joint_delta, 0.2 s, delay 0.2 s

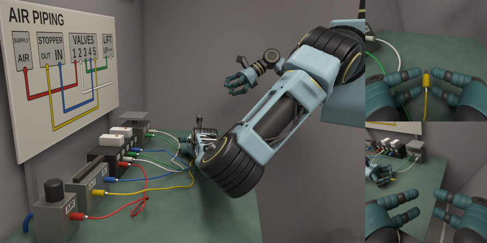R joints 26 33 -5 103 71 -78 57, 570 -191 173, 49 66 -57, 80 -60 0, 22, tips 19 -19 109, 19 19 109, -19 19 109, -19 -19 109. L joints 21 44 -51 106 40 -19 94, 523 58 18, 63 -66 -40, -72 -69 0, 14, tips 19 15 109, 19 -15 109, -19 -15 109, -19 15 109. Torso joints 706. Base. Camera -128 888 380, 63 -73 -25, -76 -65 0

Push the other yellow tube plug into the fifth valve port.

R502499499498500500500499t500500500i500500500m500500500r500499500 L506503494497509502496494t500495500i500505500m500505500r500495500
